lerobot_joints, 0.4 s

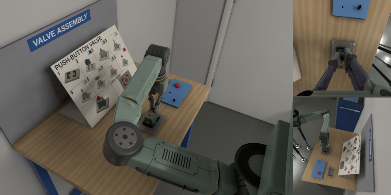R joints -23 104 78 105 73 98 2, 629 -245 943, 0 0 -100, -100 -7 0, 13. Torso joints 615. Base. Camera 340 411 1628, 33 -67 -67, -88 -47 3
{"j1.pos": -23.2, "j2.pos": 104.4, "j3.pos": 77.8, "j4.pos": 104.8, "j5.pos": 73.1, "j6.pos": 97.8, "j7.pos": 1.5, "grip.pos": 11, "t1.pos": 615.4, "forward.pos": 0.0, "left.pos": 0.0, "turn_left.pos": 0.0}

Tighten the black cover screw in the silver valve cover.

{"j1.pos": -24.4, "j2.pos": 110.2, "j3.pos": 82.3, "j4.pos": 104.1, "j5.pos": 68.7, "j6.pos": 92.3, "j7.pos": -48.4, "grip.pos": 11, "t1.pos": 615.4, "forward.pos": 0.0, "left.pos": 0.0, "turn_left.pos": 0.0}
